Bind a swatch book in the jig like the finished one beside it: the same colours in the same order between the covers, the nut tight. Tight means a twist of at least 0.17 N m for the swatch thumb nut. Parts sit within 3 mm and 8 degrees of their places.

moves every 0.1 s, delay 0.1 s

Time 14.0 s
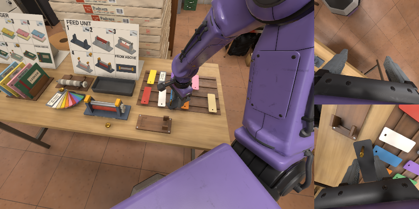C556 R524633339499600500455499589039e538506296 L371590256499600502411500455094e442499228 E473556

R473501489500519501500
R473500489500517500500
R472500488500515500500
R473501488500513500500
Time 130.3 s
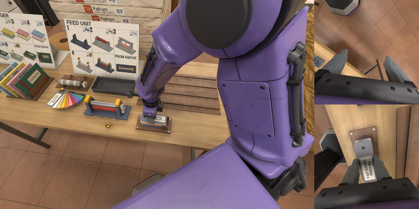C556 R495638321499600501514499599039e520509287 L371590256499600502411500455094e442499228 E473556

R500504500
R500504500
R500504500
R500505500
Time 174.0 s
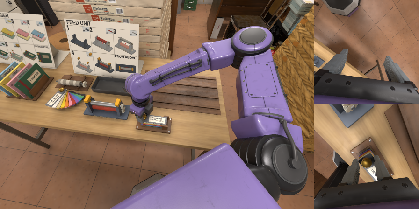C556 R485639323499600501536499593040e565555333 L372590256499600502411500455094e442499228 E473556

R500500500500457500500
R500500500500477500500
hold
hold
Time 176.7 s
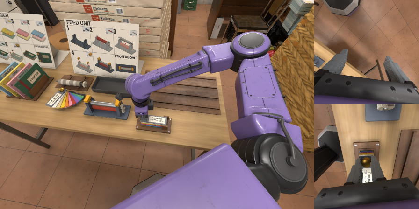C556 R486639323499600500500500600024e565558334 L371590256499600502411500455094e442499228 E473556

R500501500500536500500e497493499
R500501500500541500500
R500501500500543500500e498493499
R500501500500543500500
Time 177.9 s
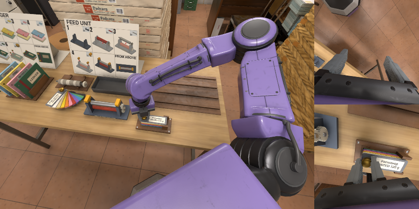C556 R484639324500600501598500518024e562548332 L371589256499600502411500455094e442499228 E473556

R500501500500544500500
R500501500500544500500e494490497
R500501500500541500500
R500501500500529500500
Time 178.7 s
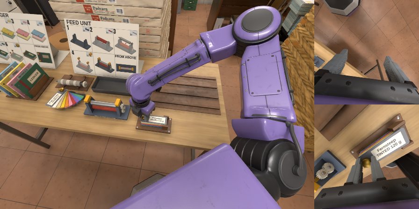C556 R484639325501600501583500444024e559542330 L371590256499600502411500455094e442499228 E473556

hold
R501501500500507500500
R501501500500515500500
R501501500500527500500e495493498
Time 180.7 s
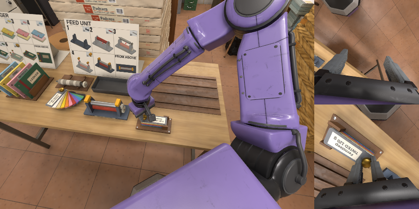C556 R487640325500600499419499441024e545524319 L371590256499600502411500455094e442499228 E473556

hold
hold
R500501499499501500500
hold
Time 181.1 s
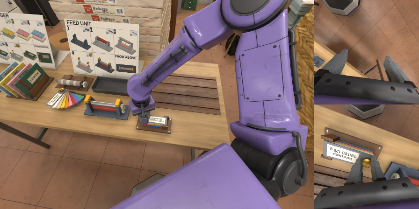C556 R487640325500600499407499464024e543521317 L372590256499600502411500455094e442499228 E473556

hold
hold
R500501499500507500500
R501501499500515500500
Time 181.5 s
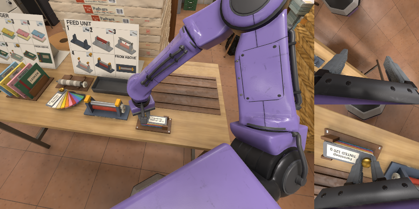C556 R487640325500600499406499465024e543522317 L371590256499600502411500455094e442499228 E473556

R501501499500522500500
R500501499500526500500e491494492
R500501499500527500500
R500501499500528500500
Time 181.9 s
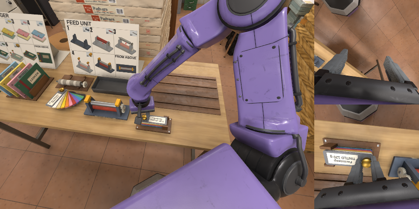C556 R487640325499600499401499490024e540520315 L372590256499600502411500455094e442499228 E473556

R500501499500528500500
R500501499500528500500
R500501499500528500500
R500501499500528500500
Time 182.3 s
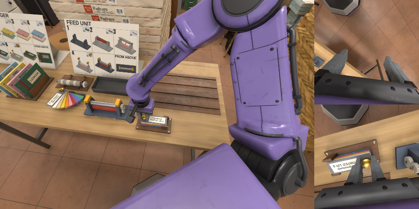C556 R487640324499600499404499527024e535517310 L371590256499600502411500455094e442499228 E473556

R500501499500528500500e490496492
R500501499500527500500
R500501499500527500500
R500501499499526500500
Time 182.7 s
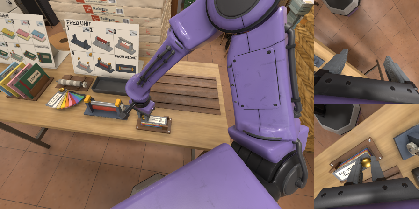C556 R487640324499600500415499553024e533516308 L371590256499600502411500455094e442499228 E473556

R500501499500519500500
hold
hold
hold
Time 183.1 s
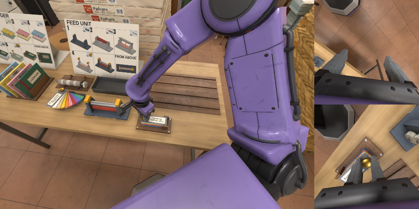C556 R487640323499600500428499570024e530515305 L371590256499600502411500455094e442499228 E473556

hold
R500501499499508500500
R500501499499517500500
R500501499500523500500
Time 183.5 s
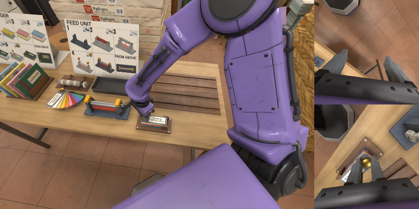C556 R487640323498600500432499573024e530514305 L371590256499600502411500455094e442499228 E473556

R500501499500525500500
R500501499500526500500
R500501499500527500500e492499492
R500501500500527500500
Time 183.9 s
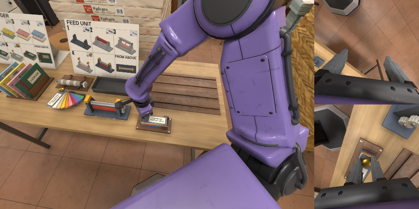C556 R487640323498600500456499590024e527514302 L371590256499600502411500455094e442499228 E473556

R500501500500526499500
R500501500500526499500
R500501500500526500500
R500501500500526500500
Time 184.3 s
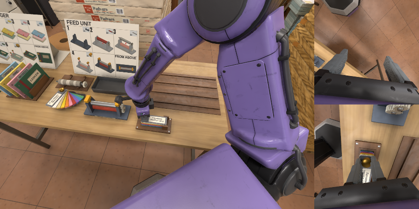C556 R486640323499600500486499599024e524513299 L371590256499600502411500455094e442499228 E473556

R500501500500526500500
R500501500500527500500
R500501499500527500500
R500501499500526500500
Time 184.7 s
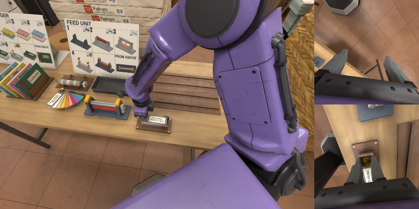C556 R486640323499600501518499598024e521513296 L371590256499600502411500455094e442499228 E473556

R500501499500525500500e488501488
R499501499500518500500
hold
hold
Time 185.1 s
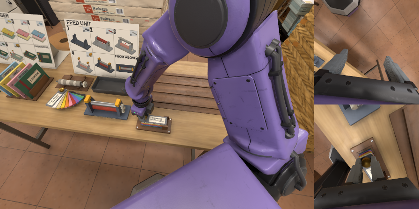C556 R485640323499600501543499590024e518512292 L371590256499600502411500455094e442499228 E473556

R500501500
hold
hold
R500500500500499500516
hold
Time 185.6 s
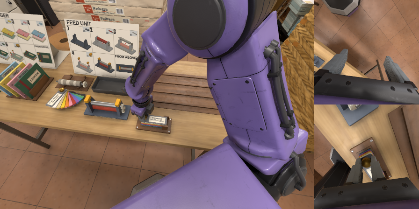C556 R485640323499600501544499590024e518513292 L371590256499600502411500455094e442499228 E473556

hold
hold
hold
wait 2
R500500500500480500500
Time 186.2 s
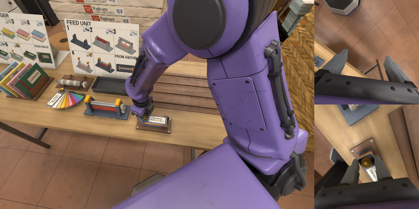C556 R485640323499600501544499590040e518513292 L371590256499600502411500455094e442499228 E473556

R500500499500460500500
R500500499500444500500
R500500500500440500500
R500500500500439500500e520503522
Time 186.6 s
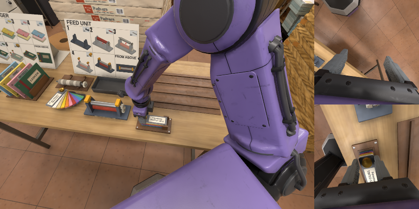C556 R486640323499600501510499600040e520512295 L371590256499600502411500455094e442499228 E473556

R500500500500439500500
R500500501500439500500
R500500500500438500500
R500500500500438500500e522508523
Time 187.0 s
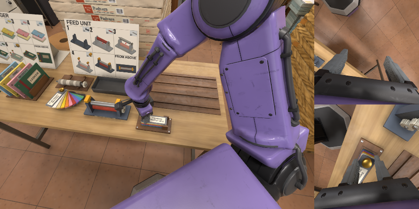C556 R487640323499600500441499581040e527513302 L371590256499600502411500455094e442499228 E473556

R500499500500439500500
R501500500500439500500
R500500500500439500500e524513523
R500500500500439500500
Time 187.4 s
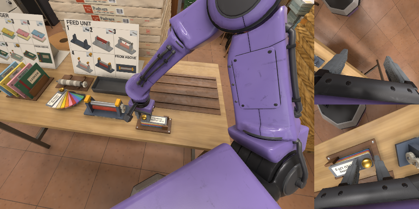C556 R487640324499600499402499522040e534516309 L371590256499600502411500455094e442499228 E473556

R500500501500439500500
R500500501500439500500e523518522
R500500500500439500500
R500500500500439500500e523521520
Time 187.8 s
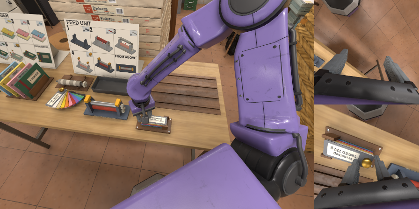C556 R487640325500600498412499452040e542521317 L371590256499600502411500455094e442499228 E473556

R500500500500439500500
R500500500500438500500e520522517
R500500500500438500500
R500500500500438500500e517522515
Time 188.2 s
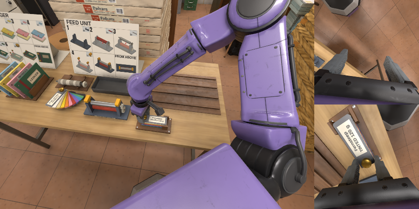C556 R486640326501600499466499406040e550528323 L371590256499600502411500455094e442499228 E473556

R500500500501439500500
R500500500500439500500e515522512
R500500500500439500500
R500500500500438500500
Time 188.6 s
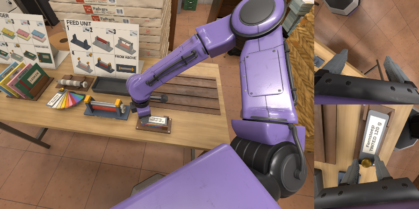C556 R485640326502600500537499407040e555536327 L371590256499600502411500455094e442499228 E473556

R500500500500438501500e512521508
R500501500500438500500
R500500500500442500500
R500500500500459500500e507513504
